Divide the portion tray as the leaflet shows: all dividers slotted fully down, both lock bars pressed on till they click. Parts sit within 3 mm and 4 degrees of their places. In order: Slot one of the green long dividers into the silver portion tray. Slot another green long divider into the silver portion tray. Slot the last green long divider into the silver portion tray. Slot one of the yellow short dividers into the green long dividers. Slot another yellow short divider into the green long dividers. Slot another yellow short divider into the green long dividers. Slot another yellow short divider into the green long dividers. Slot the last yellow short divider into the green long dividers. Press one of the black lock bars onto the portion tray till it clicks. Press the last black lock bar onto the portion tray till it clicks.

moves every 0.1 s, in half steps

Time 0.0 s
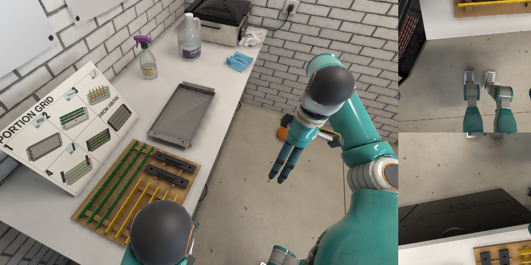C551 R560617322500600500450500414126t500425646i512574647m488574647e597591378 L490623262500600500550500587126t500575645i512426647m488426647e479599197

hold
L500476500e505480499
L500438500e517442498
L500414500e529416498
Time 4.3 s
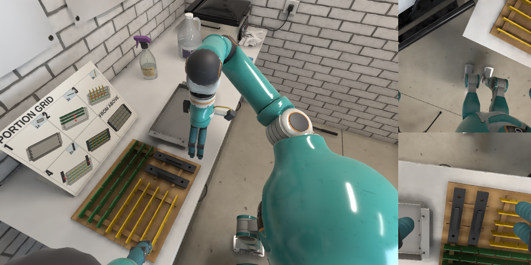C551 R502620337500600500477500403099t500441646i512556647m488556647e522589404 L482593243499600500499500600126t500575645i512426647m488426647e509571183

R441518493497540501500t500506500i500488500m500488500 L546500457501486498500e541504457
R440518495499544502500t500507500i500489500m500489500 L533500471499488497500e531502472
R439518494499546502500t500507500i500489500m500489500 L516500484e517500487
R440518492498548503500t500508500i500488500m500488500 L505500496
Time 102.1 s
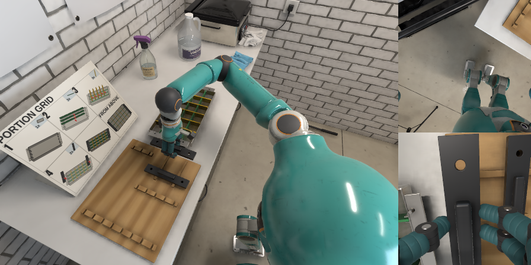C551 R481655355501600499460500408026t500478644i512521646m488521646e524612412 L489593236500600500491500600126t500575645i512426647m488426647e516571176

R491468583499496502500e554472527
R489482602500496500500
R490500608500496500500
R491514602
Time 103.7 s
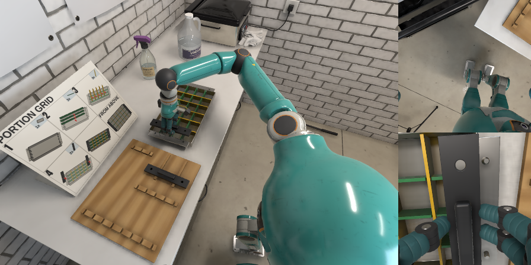C551 R475663383500600498465498406026t500478644i512521646m488521646e541610421 L489593236500600500491500600126t500575645i512426647m488426647e516571176

R486514464
R489516471
R495514481499500502500
R497514489e497500498
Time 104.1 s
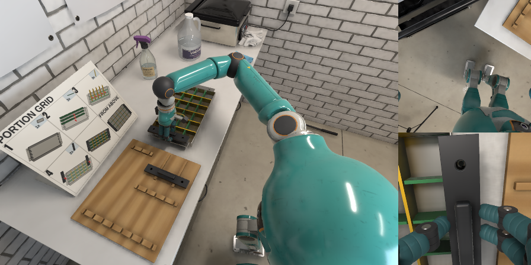C551 R474667377500600498465498406026t500478644i512521646m488521646e536613419 L489593236500600500491500600126t500575645i512426647m488426647e516571176

Re498498499
hold
hold
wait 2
R500502500500498500500
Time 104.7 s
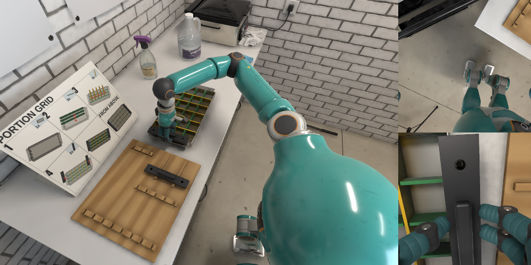C551 R473667377500600498465498406026t500478644i512521646m488521646e536613419 L489593236500600500491500600126t500575645i512426647m488426647e516571176

R501506503
R499510502
R500510500
R500510500
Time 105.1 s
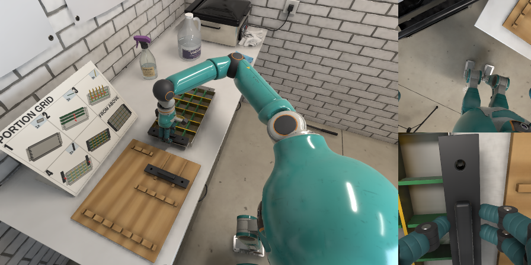C551 R473669377500600498466498406026t500478644i512521646m488521646e536614419 L489593236500600500491500600126t500575645i512426647m488426647e516571176

R500510500
R500514500
R500514500
R500514500501500498500
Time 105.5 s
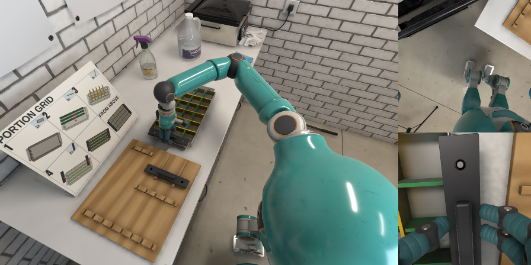C551 R474671377499600498466498406026t500478644i512521646m488521646e536614419 L490593236500600500491500600126t500575645i512426647m488426647e516571176

R498518499
R497522501
R497526501
R497530501
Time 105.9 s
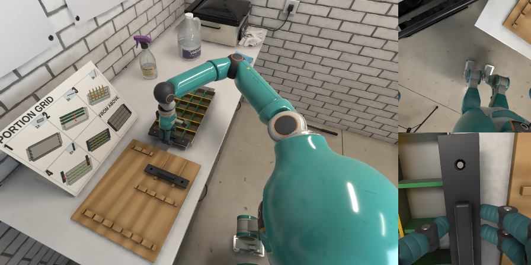C551 R474671377499600499466498406025t500478644i512520645m488520646e536615419 L490593236500600500492500600126t500575645i512426647m488426647e516571176

R497502501
hold
hold
hold
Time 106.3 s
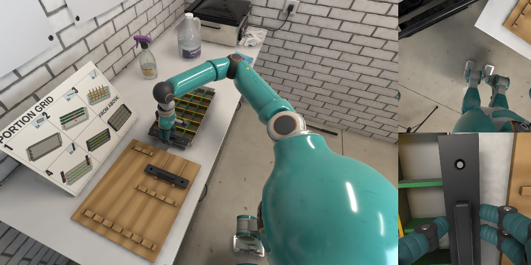C551 R474671377500600498466498406026t500478644i512520645m488520646e536615419 L489593236500600500491500600126t500575645i512426647m488426647e516571176

hold
hold
R498498499
R498494499
R497494501
